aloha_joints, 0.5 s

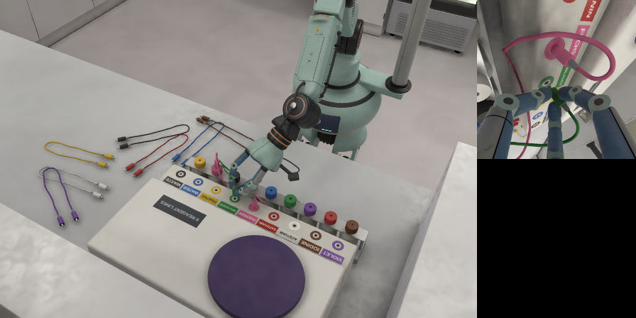R joints -10 31 93 -69 29 89, 677 2 152, 62 -35 -70, 66 -25 71, 12, tips 0 -16 147, 12 4 147, -12 4 147. Torso joints 298. Base. Camera 1360 392 1027, -62 -35 -70, -50 86 1
[-0.168, 0.542, 1.620, -1.209, 0.511, 1.555, 0.08, 0.000, -0.016, 0.147, 0.012, 0.004, 0.147, -0.012, 0.004, 0.147, 0.298, 0.000, 0.000, 0.000]

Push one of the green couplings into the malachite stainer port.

[-0.175, 0.553, 1.635, -1.290, 0.512, 1.641, 0.00, 0.000, -0.015, 0.146, 0.001, 0.003, 0.143, -0.002, 0.003, 0.143, 0.298, 0.000, 0.000, 0.000]
